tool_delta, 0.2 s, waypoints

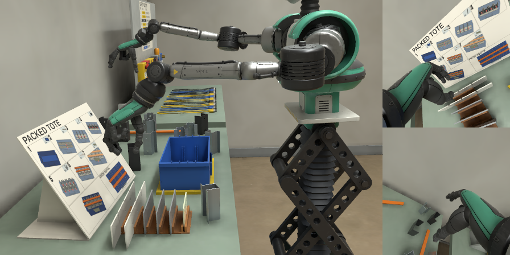R -303 175 1764, -20 98 3, -97 -21 14, 96, tips 15 -12 123, 23 106 124, 6 106 125, -10 40 66, -21 39 59. L -180 308 995, 0 100 0, 100 0 -6, 31, tips 15 -23 124, 24 -69 126, 6 -69 125, -10 -40 66, -22 -39 59. Base. Camera 507, -1 25 97, 100 4 0

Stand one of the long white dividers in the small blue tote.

R500500500t500500500i499500500m500500500r500500500l500500501 L465491546501500500495t500497500i500502500m500503500r500500500l500500500 B500500500
